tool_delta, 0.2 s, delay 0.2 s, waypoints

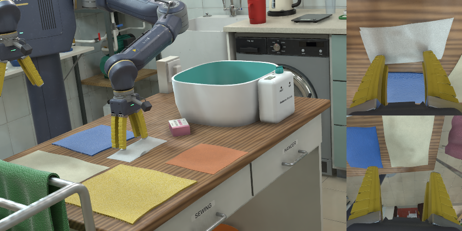R -512 398 1674, 0 100 0, -75 0 -66, 110. L -202 617 1738, 0 100 0, -57 0 -82, 87. Camera 634, -3 30 95, 99 10 0

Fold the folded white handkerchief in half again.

R500500500500500500501 L500500510500500500482
